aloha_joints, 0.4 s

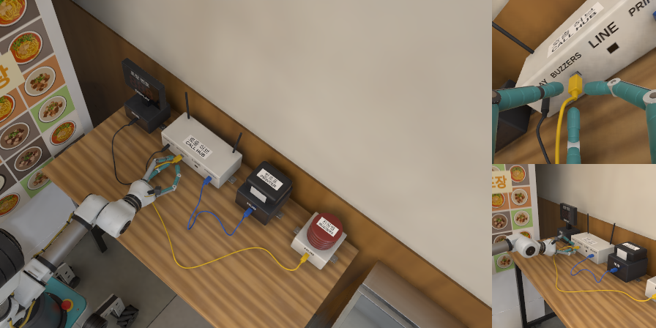R joints -14 -12 -2 108 -3 -20 154, 589 -190 46, 96 2 -29, -27 -29 -92, 28, tips 0 -21 200, 17 10 199, -18 10 199. Torso joints 436. Base. Camera -1 -660 1335, 48 17 -86, 49 -86 10
[-0.253, -0.206, -0.031, 1.887, -0.059, -0.353, 2.691, 0.16, 0.000, -0.021, 0.200, 0.017, 0.010, 0.199, -0.018, 0.010, 0.199, 0.436, 0.000, 0.000, 0.000]

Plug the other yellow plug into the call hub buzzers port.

[-0.253, -0.206, -0.031, 1.887, -0.060, -0.353, 2.692, 0.04, 0.000, -0.009, 0.199, 0.009, 0.006, 0.200, -0.006, 0.003, 0.198, 0.436, 0.000, 0.000, 0.000]
